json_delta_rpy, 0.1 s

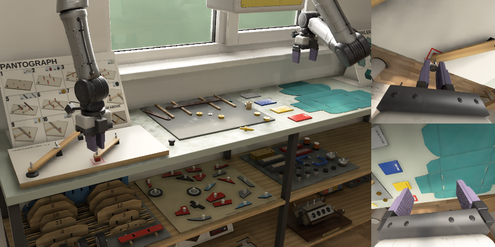R 165 -447 189, 0 0 -100, 0 -100 0, 94. L -50 608 75, 0 0 -100, 27 -96 0, 17. Base. Camera -1130 929 600, 80 -47 -38, -50 -87 2

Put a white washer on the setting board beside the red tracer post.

{"left": {"position": {"x": -0.1, "y": -0.6, "z": -1.5}, "grip": 0.00}}
